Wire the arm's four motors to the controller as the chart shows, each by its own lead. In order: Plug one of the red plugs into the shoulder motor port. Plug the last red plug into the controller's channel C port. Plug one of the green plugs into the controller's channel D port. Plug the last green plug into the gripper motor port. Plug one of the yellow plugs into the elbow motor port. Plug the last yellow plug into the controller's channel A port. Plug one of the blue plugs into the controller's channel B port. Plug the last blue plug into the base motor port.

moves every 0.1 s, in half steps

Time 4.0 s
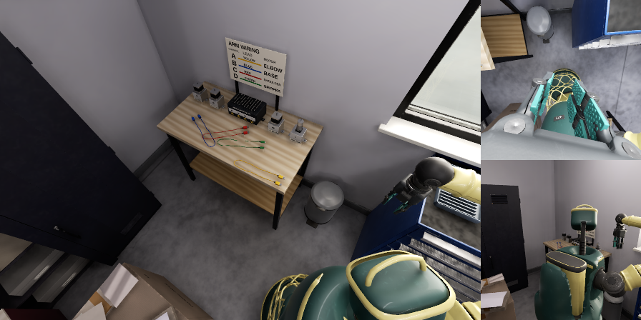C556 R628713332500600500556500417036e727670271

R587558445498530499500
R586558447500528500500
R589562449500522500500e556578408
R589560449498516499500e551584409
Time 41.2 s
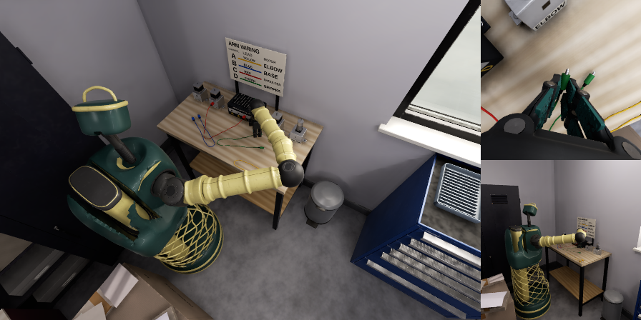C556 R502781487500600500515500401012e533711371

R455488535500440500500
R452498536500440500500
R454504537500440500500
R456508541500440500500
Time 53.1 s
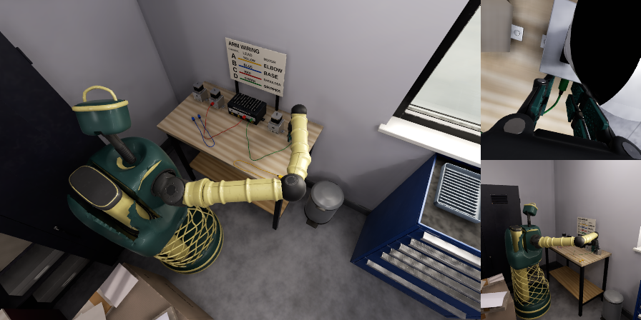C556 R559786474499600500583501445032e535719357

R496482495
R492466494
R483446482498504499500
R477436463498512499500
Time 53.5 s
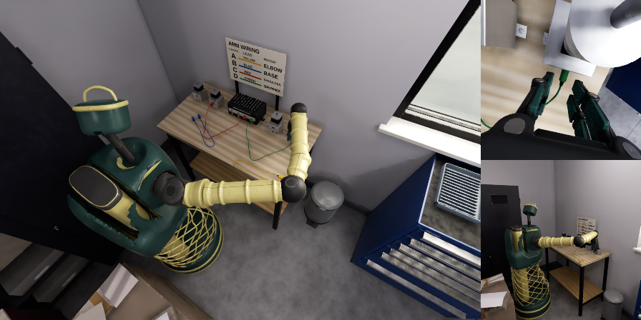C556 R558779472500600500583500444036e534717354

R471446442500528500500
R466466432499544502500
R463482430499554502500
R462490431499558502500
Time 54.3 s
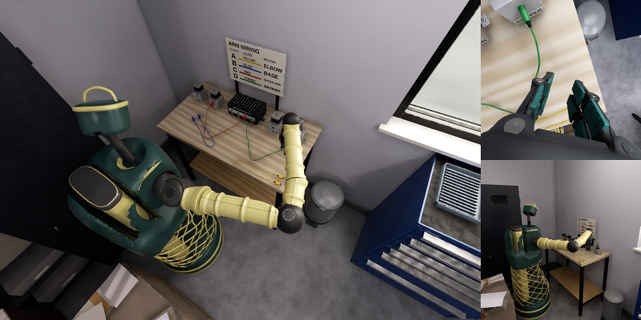C556 R543770443500600501523501403036e528723324

R464496431499558502500
R461498433499558502500
R459504435499558502500
R459512432499556502500
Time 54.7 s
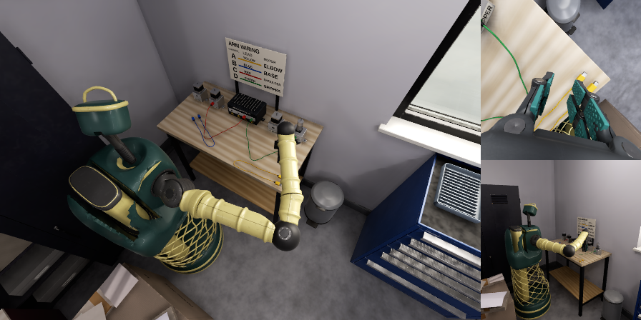C556 R535770428500600501480501402036e523730310

R465528433499546502500
R476544443497532501500
R488548468497516501500
R495542489499506502500
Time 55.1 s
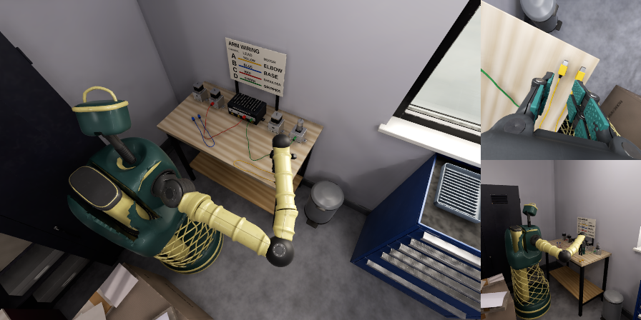C556 R530778417500600500456500410036e518739299

R499524497
hold
hold
hold
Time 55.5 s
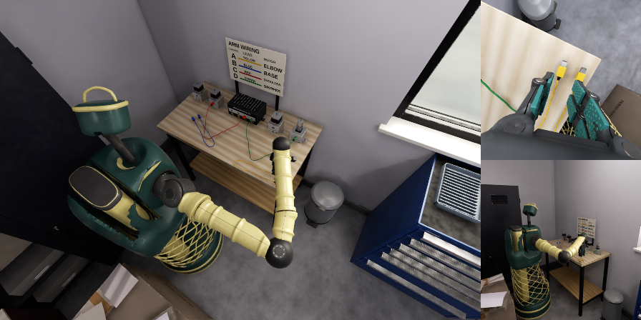C556 R530781416500600500455500411036e517740298

R498498503
hold
R498508503
R499522504500502500500
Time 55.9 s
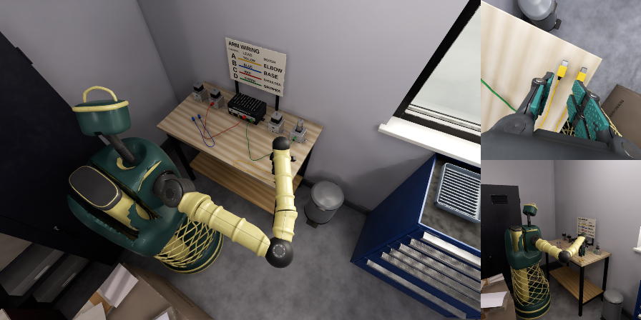C556 R530782417500600500455500411036e517739298

R499538504500504500500
R501552503
R501552503501502498500
R499542502
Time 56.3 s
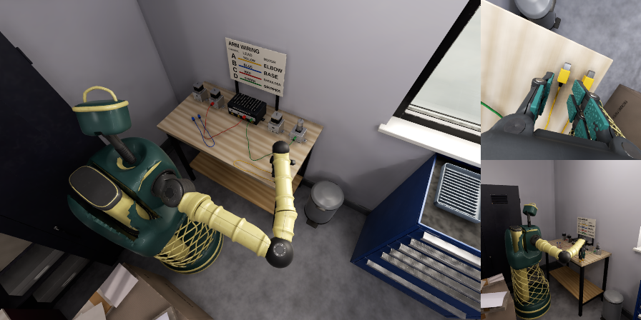C556 R530792418500600500453500412036e517740298

R497528501
R498516499500500500500
R500506500
hold
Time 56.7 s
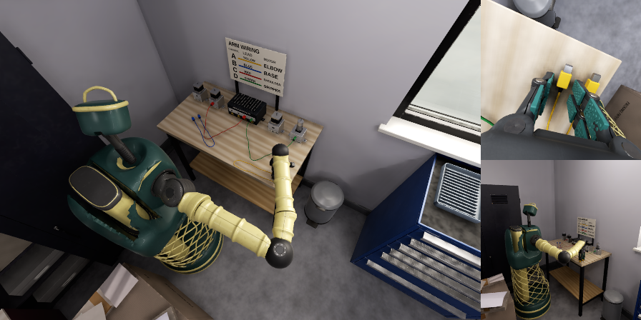C556 R530796417500600500453500412036e517741298

hold
R498500499500500500464
hold
hold
R499498502
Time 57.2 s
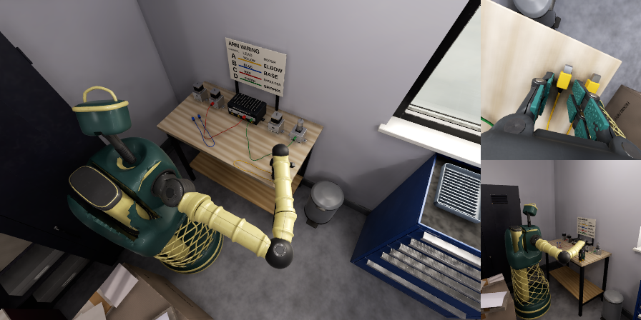C556 R530796417500600500453500412036e517741298

hold
hold
hold
hold
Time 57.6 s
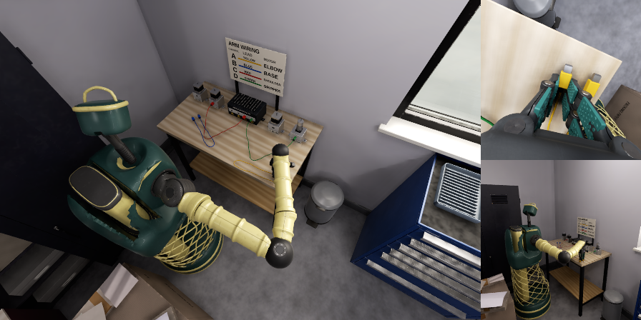C556 R530796417500600500453500412017e517741298

hold
hold
R502484501
R506466506
R511444519500498500500
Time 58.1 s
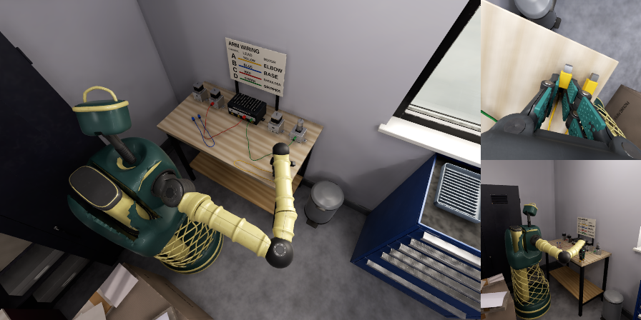C556 R531793418500600500453500412017e517740298

R518432534500494500500
R524432554498478499500
R527442568498462499500
R523454573500452500500
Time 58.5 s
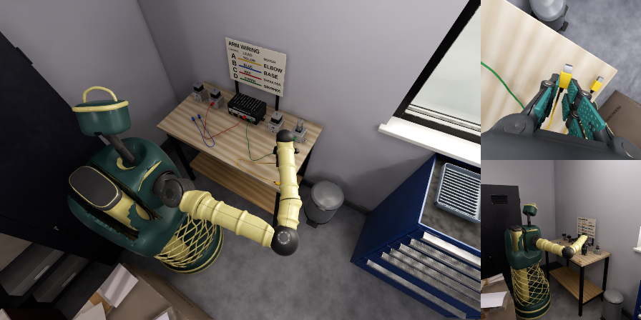C556 R536779429500600499468499405017e523731310

R518464570500448500500
R512472573501446498500e524464569
R505478580503446499500e522466575
R495484580500444500500e521468574
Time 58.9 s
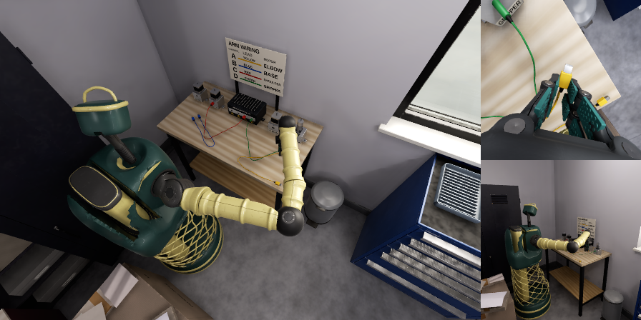C556 R539773445500600500509500400017e529722326

R486486575501446498500
R477492574501446498500
R471496577502446501500
R465504575502446501500
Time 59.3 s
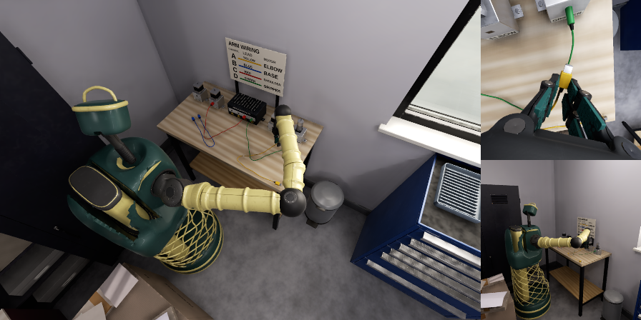C556 R535771462500600499548499412017e532716342

R461512573501446498500
R458518570501448498500
R453524570502452501500
R455536564502466501500
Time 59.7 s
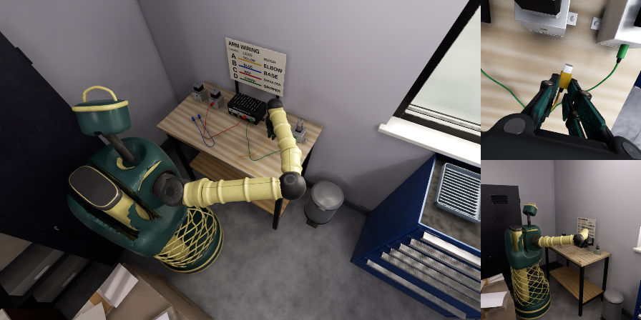C556 R526775478500600499579500438017e533712358

R460546553500482500500e504512558
R474542536e503514538
R488534518
R494518506503500499500
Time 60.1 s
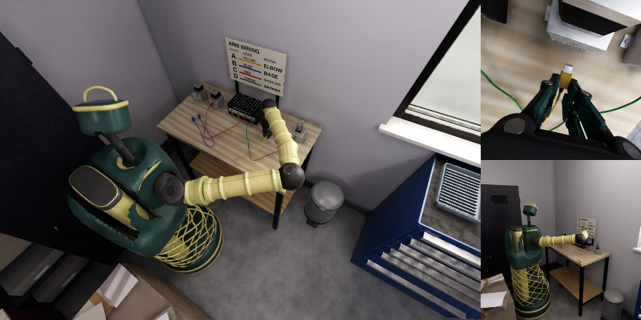C556 R520784486500600499583500445017e534714368

hold
hold
hold
R499500502
hold
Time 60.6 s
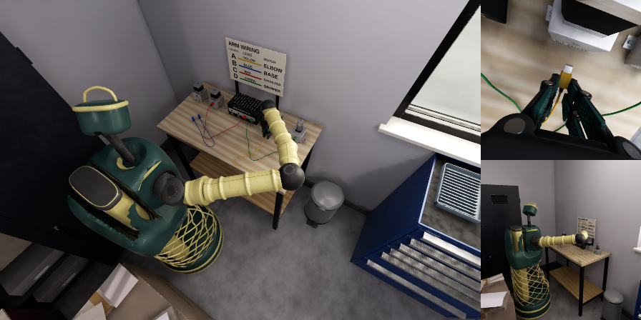C556 R519785486500600500584500445017e534714368

R501500498
R501500498
hold
hold
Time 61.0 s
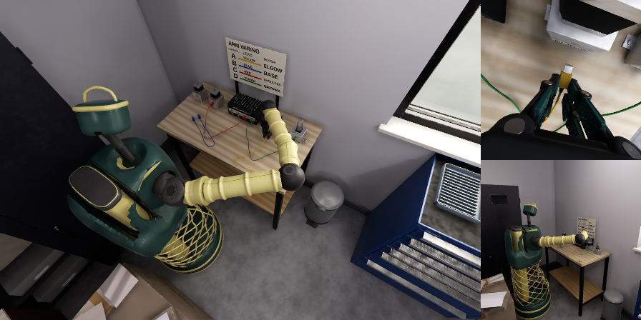C556 R520785486500600500584500445017e534714367

R503500509
R508502520499500502500
R511502524
R513502521
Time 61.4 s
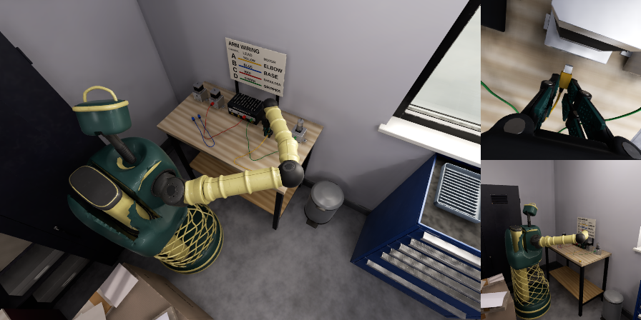C556 R522785490499600499584500445017e534714371

R511500517501500498500
R506500516
R506502516
R507504514
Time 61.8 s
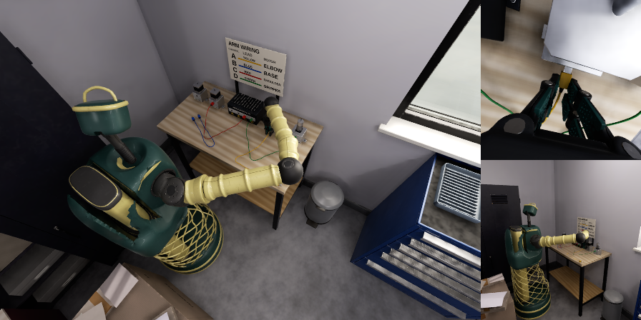C556 R524786493500600500583500445017e534714374

R510502514
R511502519
R509502518
R508502517
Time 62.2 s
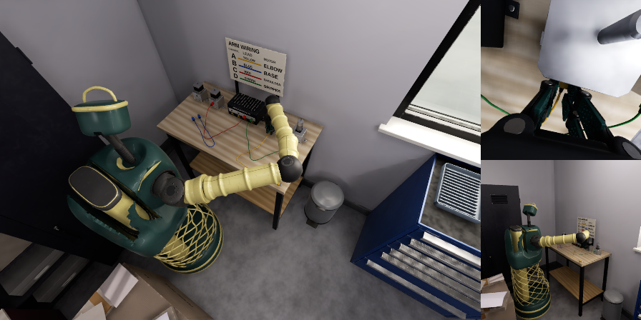C556 R525786496500600499583500445017e533714377

R507502514
hold
hold
R504502508
R502502504503500499515
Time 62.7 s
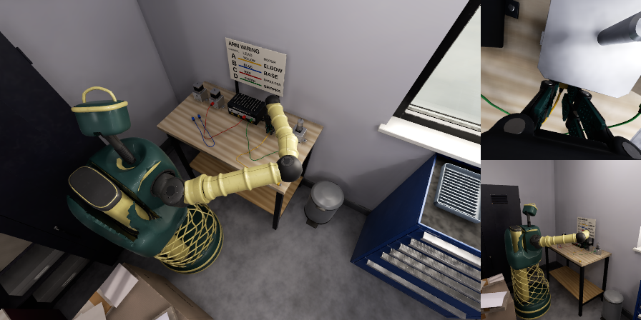C556 R525786496500600499583500445017e533713377

hold
hold
R498500499
R499494494500500500504
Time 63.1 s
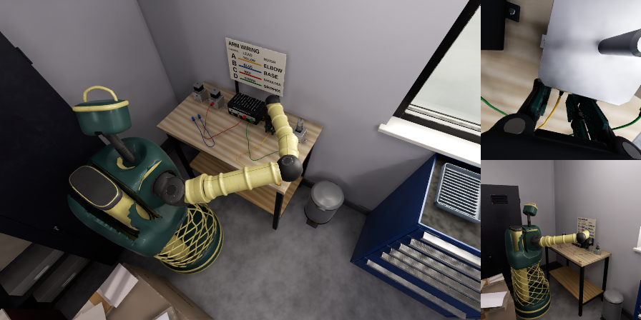C556 R526786496500600500584500445032e533714377

R499480494
R496462495
R494440479500502500500
R494428458501508498500
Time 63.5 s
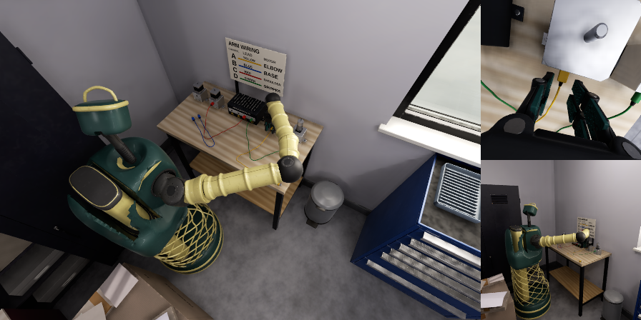C556 R525778494499600500583500444036e533711374

R494436426501522498500
R493456406500536500500e500504406
R494476400499546502500e499518403
R498488402497552501500
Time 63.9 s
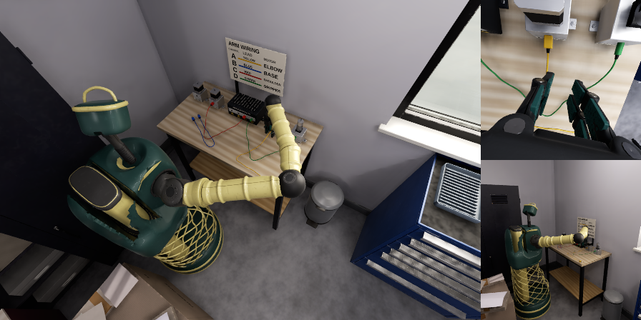C556 R524768475500600501567500426036e533711355

R497492404497554501500
R497492404499554502500
R496494401499554502500
R495496396497554501500
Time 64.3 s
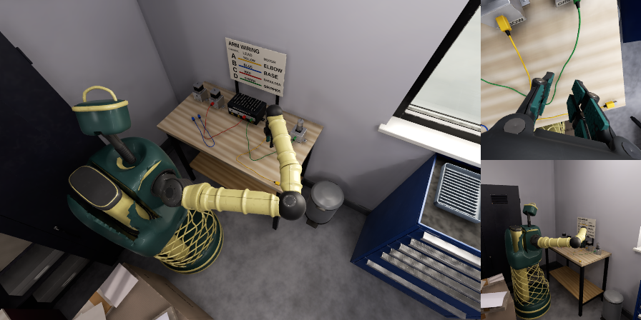C556 R524766454500600501532501405036e530716334

R497498397497554501500
R500500402499554502500
R500500402499552502500
R500502399497552501500
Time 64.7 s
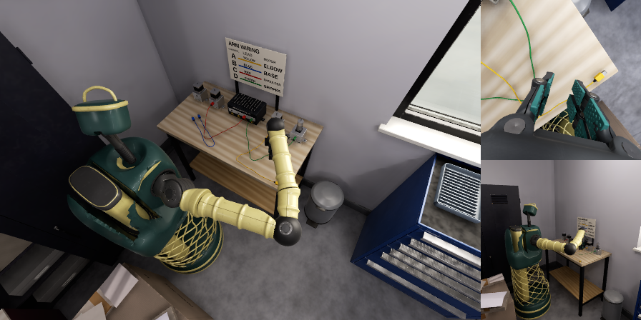C556 R524766432500600501493501400036e524727312

R499510396497552501500
R497522400497550501500
R498542417497538501500
R500558438498524499500
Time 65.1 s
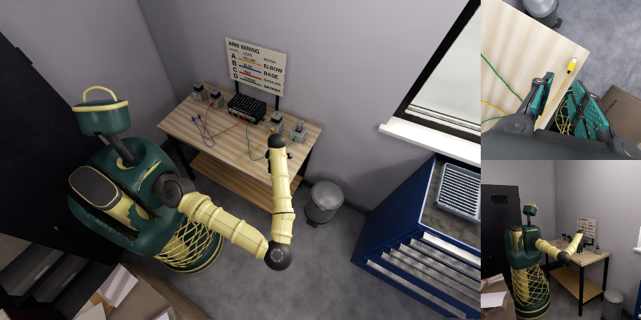C556 R524771411500600500459500409036e515742294

R502558465498512499500
R502546487
R501524498
hold
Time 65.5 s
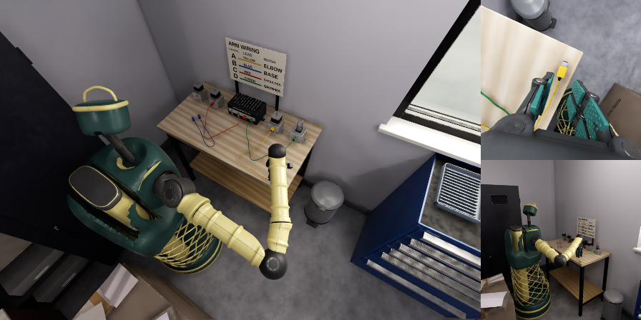C556 R524781406500600500454500411036e511747289

hold
hold
R499500502
R501508503
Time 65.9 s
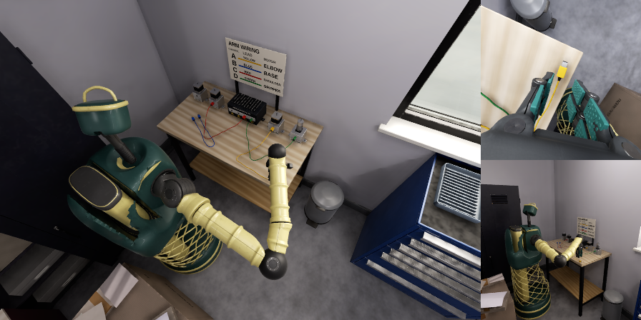C556 R524781406501600500454500411036e511747289

R502524504500502500500
R502540504
R502552504
R501550503
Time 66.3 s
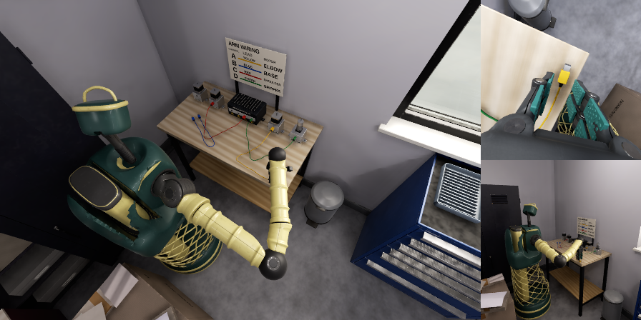C556 R525791407500600499453500412036e511748289

R499542502
R498530499
R498516499
R498506499
